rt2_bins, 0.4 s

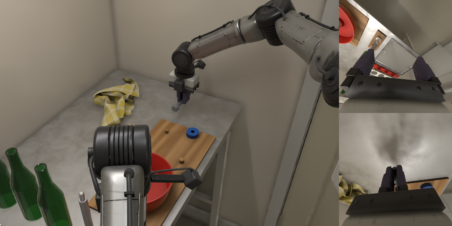R 312 -747 54, 0 0 -100, -86 51 -1, 10. L 444 -73 269, 0 0 -100, 0 100 0, 94. Camera 390 266 769, -2 -79 -61, -100 3 0

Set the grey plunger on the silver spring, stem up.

0 128 128 131 128 128 128 255 128 128 128 128 128 128 0
